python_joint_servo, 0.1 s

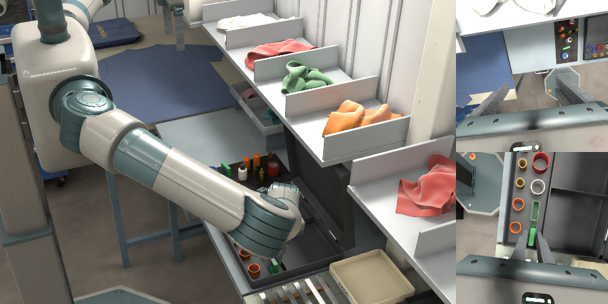R joints 74 56 -112 111 73 -53 -31, 484 -294 47, 0 17 -99, 100 0 0, 22. L joints 72 70 -47 125 101 -115 55, 439 407 417, 0 0 -100, 0 -100 0, 128. Torso joints 784. Base. Camera 7 -1286 1191, 28 77 -58, 94 -35 -2
right.servo_j([1.299, 0.983, -1.960, 1.932, 1.272, -0.918, -0.540])
right.gripper.move(0.022)
left.servo_j([1.260, 1.230, -0.814, 2.184, 1.761, -2.005, 0.957])
left.gripper.move(0.128)
torso.move(0.784)
base.move(0.000, 0.000, 0.000)

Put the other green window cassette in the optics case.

right.servo_j([1.344, 1.002, -1.953, 1.976, 1.298, -0.956, -0.531])
